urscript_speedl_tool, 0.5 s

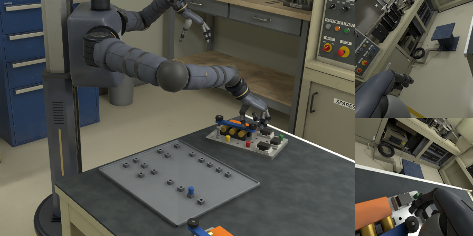R 300 729 1601, 1 100 0, 99 -1 12, 45, tips 15 14 124, 24 73 125, 6 75 127, -10 40 66, -21 39 59. L 93 547 2092, 0 100 0, -100 0 -3, 96, tips 15 12 123, 21 -106 124, 4 -106 125, -12 -107 122, -28 -104 102. Base. Camera 802, 1 41 91, 100 -3 0

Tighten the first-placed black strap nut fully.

speedl(in_tool([-0.001, -0.002, 0.001, 0.00, 0.00, -0.66]), a=5) # right
rq_move(157) # right
set_thumb([-0.006, 0.018, -0.001]) # right
set_index([0.000, -0.002, 0.000]) # right
set_middle([0.002, -0.005, -0.002]) # right
set_ring([0.000, 0.000, 0.000]) # right
set_little([-0.001, -0.001, 0.002]) # right
speedl(in_tool([0.000, 0.000, 0.000, 0.00, 0.00, 0.00]), a=5) # left
rq_move(0) # left
set_thumb([0.000, 0.000, 0.000]) # left
set_index([0.000, 0.000, 0.000]) # left
set_middle([0.000, 0.000, 0.000]) # left
set_ring([0.000, 0.000, 0.000]) # left
set_little([0.000, 0.000, 0.000]) # left
set_base([0.000, 0.000, -0.002])
